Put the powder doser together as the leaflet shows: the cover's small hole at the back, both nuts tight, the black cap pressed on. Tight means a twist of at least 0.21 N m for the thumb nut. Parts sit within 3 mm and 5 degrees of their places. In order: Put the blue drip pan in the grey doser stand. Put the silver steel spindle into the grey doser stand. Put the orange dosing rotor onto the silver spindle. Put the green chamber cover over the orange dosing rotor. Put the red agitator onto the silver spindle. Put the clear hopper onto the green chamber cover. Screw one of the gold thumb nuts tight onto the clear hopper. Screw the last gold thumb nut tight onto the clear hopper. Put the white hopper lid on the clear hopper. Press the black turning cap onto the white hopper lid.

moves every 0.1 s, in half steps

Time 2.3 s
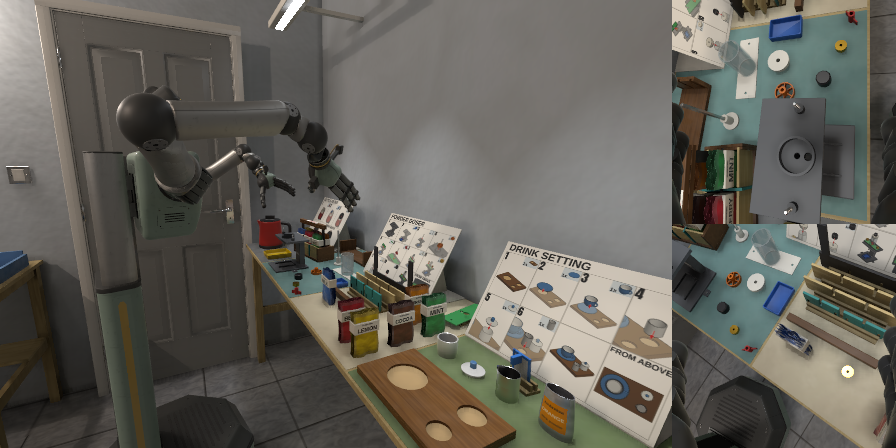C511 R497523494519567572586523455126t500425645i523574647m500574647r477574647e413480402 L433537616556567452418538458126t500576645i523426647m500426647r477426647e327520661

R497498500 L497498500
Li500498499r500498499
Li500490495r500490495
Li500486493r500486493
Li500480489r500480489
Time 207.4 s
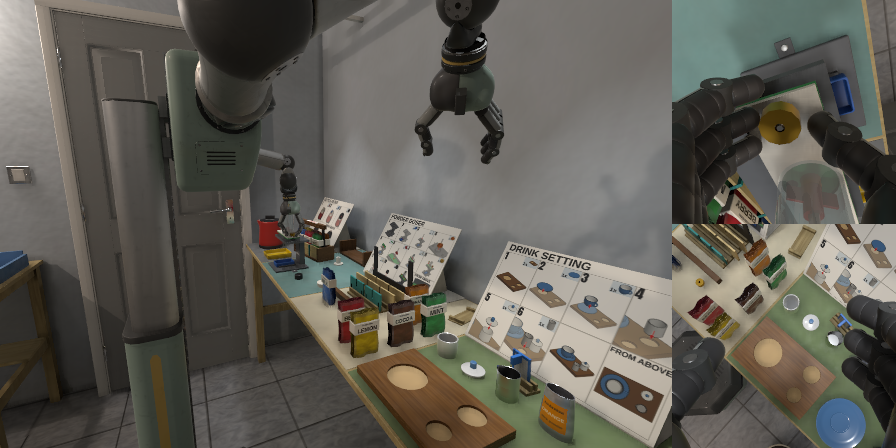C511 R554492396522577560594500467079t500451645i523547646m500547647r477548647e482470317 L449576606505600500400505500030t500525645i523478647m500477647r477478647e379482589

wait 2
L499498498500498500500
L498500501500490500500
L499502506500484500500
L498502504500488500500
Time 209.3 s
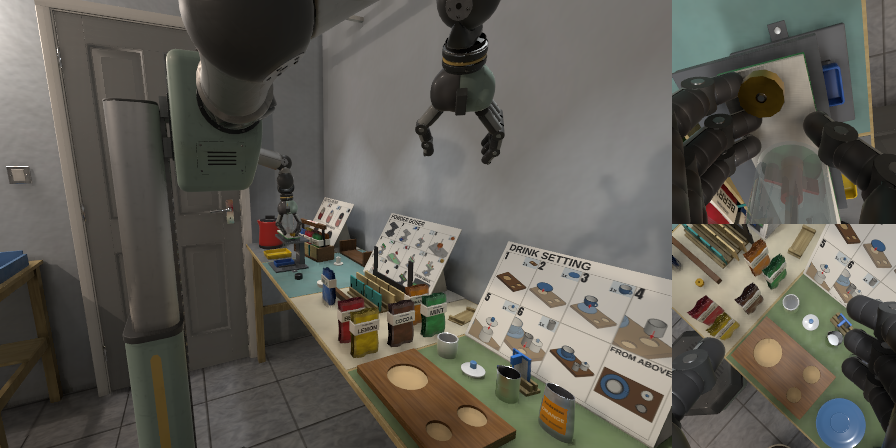C511 R554492396522577560594500467079t500451645i523547646m500547647r477548647e482470317 L445576611505600502401505490028t500522644i523465648m500476647r477478647e376477589

L488504437i500516497m500501500
L498504420i500519496m500505499
L505502409i500521496m500509498
L517498453i500506499m500517497
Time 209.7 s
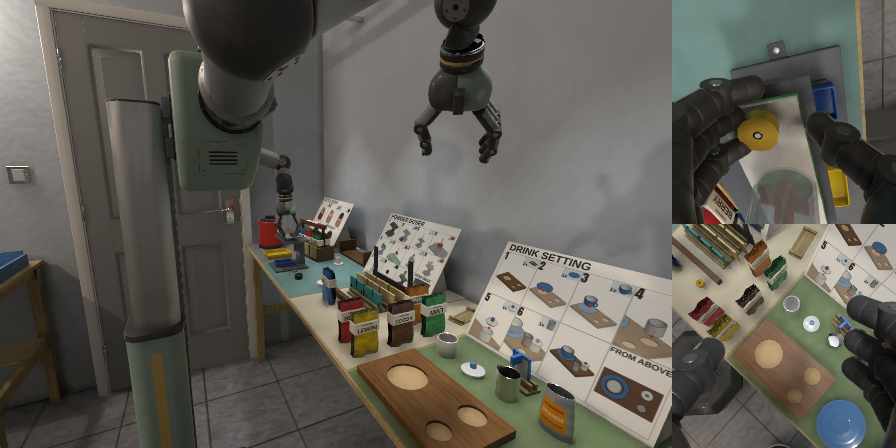C511 R554492397522577560594500467079t500451645i523547646m500547647r477548647e481470318 L446576602506600502401506489036t500524645i523481645m500470648r477467648e375476589

L529500489i500497501r500512498
L520500530m500502500r500511498
L502502543498498501500i500496501m500498501r500504499
L493502535500484500500r500501500
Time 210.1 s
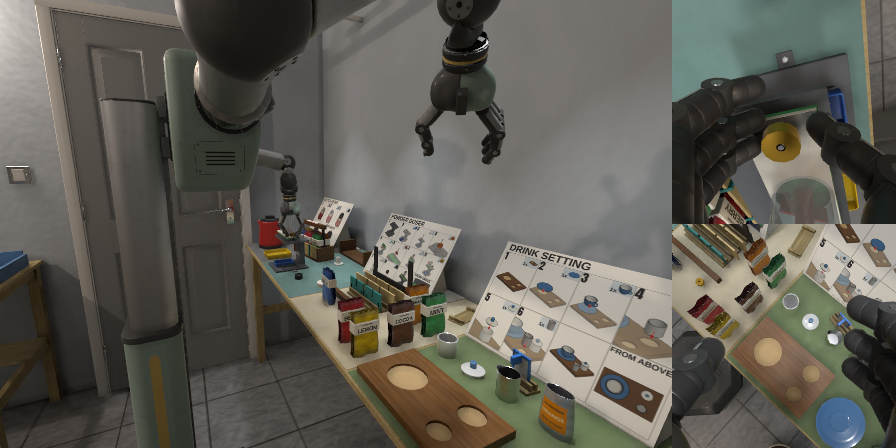C511 R554492395521577561594500467079t500451645i523547646m500547647r477548647e482470317 L450576604504600500401504490027t500524644i523479646m500479646r477479646e379483588

L493500518500470500500r500499500
L494498505500462500500m500499500e501494502
L496498498502460499500t500501501i500499500
L499498498502462499500
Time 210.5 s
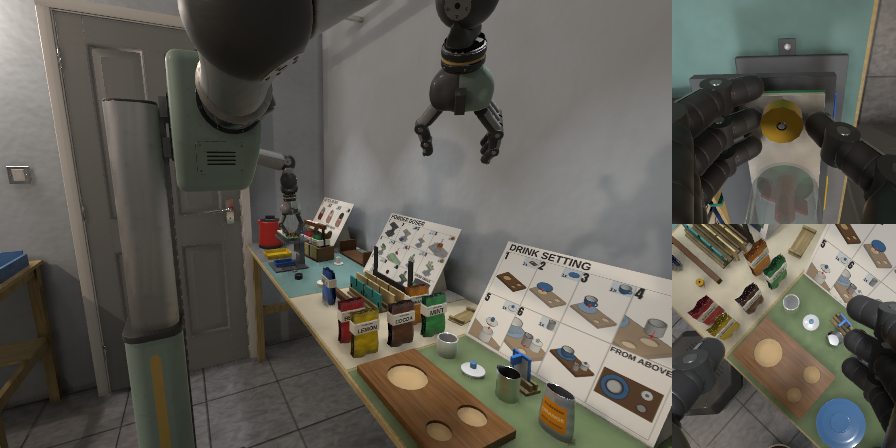C511 R554492396522577560594500467079t500451645i523547646m500547647r477548647e482470317 L449576607504600502407505465029t500524644i523478646m500477647r477478646e379482589

L499500498500460500500
L500500500500460500500
L500500500500464500500
L499500498500478500500
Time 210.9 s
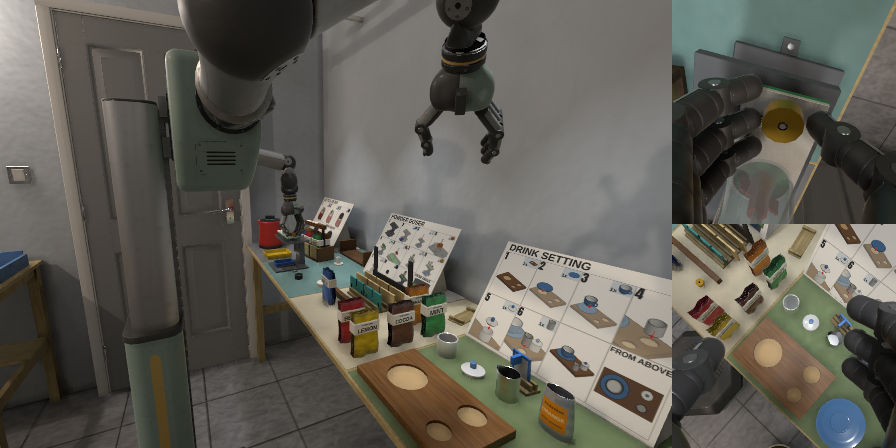C511 R554492396522577560594500467079t500451645i523547646m500547647r477548647e482470317 L450576607503600503419504442029t500524645i523478646m500477647r477478646e380483589

hold
hold
hold
L500500497t500496500i500503500m500503500r500503500
Lt500493500i500506500m500507500r500506500
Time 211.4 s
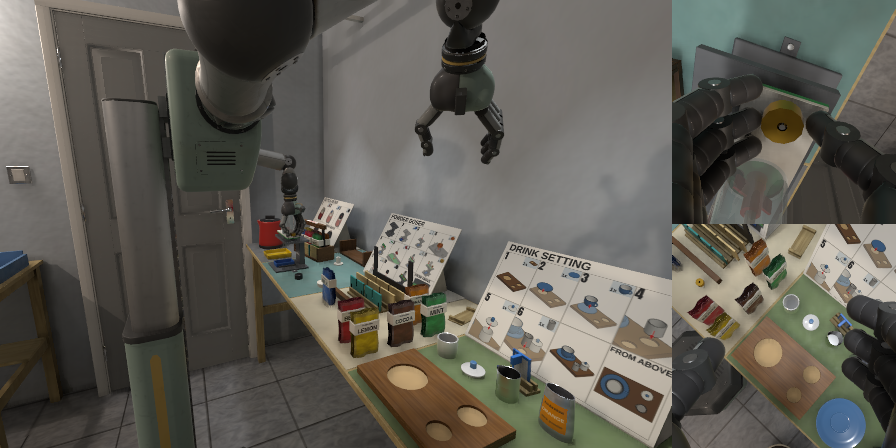C511 R554492396522577560594500467079t500451645i523547646m500547647r477548647e482470317 L450576607503600503423504437028t500524645i523478646m500478647r477479646e380483589

L500500497t500495500i500510500m500510500r500509500
Lt500500499i500505500m500499500r500504500
Lt500501499i500505500m500499499r500504500
Lt500493498i500501499m500506498r500501499
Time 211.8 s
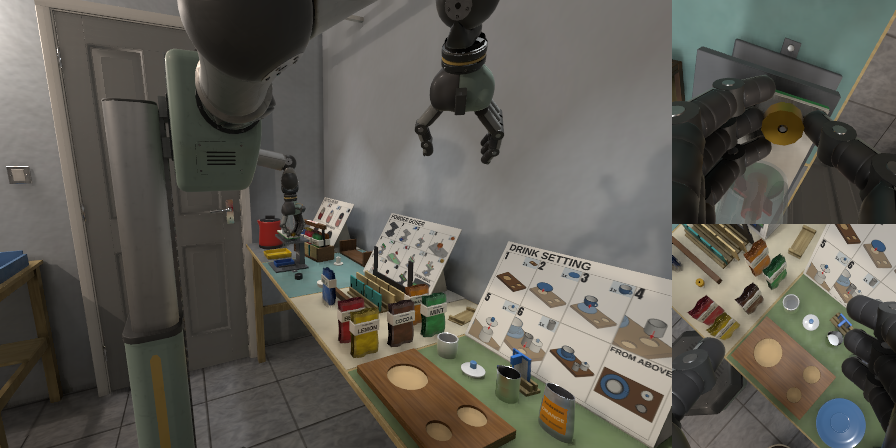C511 R554492396522577560594500467079t500451645i523547646m500547647r477548647e482470317 L450576606503600503423504437025t500522645i523486646m500479647r477485646e380484589

Lt500481493i500507497m500513496r500507497
Lt500472487i500512495m500518494r500512495
Lt500471485i500512495m500520493r500512495
L500498500502498499500t500473487m500522493
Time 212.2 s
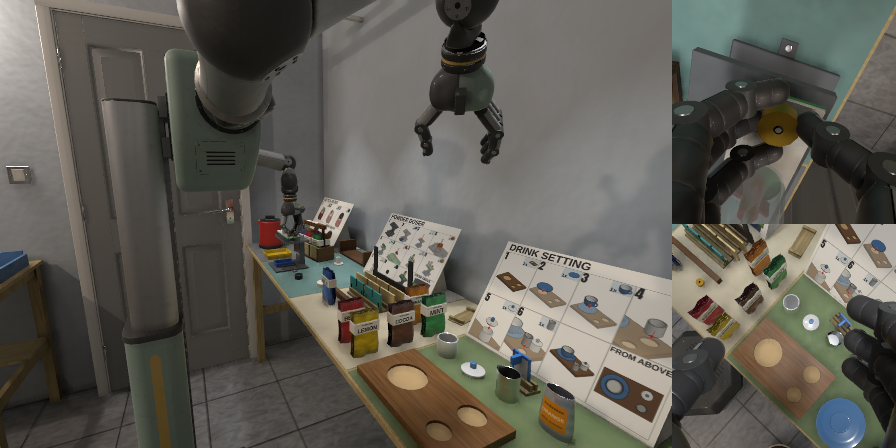C511 R553492396522577560594500467079t500451645i523547646m500547647r477548647e482470317 L449576606503600502422504437018t500514643i523496642m500479647r477495642e380484589

Lr500504499
L502498506500502500500t500478489i500502500r500503500
L502498509500516500500t500480489
L502498509502530499500t500481490r500501500
